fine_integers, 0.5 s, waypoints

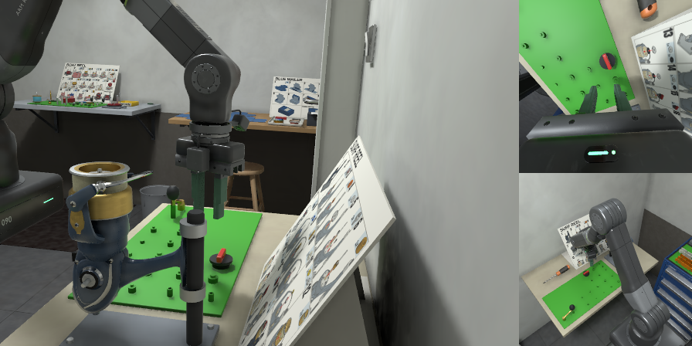R 564 -68 121, -1 0 -100, 94 -33 -1, 31. Base. Camera 747 -768 373, -13 96 -25, 99 15 5
56359,-6789,12071,-25560,-18196,58,3090,0,0,0

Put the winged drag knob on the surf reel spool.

57760,-3255,5659,-21943,-22417,34,3090,-10,2,1
